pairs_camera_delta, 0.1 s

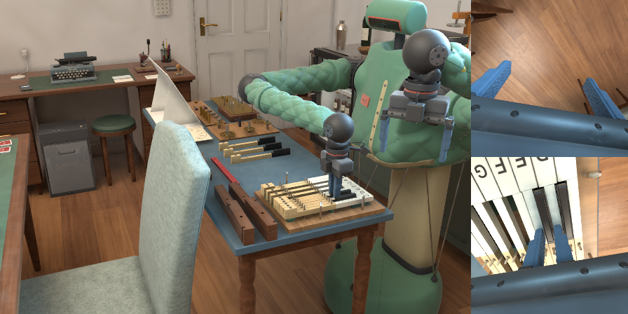R 303 107 1458, 2 92 40, 35 36 -86, 15. L 376 -13 1010, 2 92 39, 87 18 -46, 110. Camera 1557, -2 -92 -39

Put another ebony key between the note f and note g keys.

R: position x=+0 y=-11 z=-2 | L: position x=+0 y=+0 z=+0
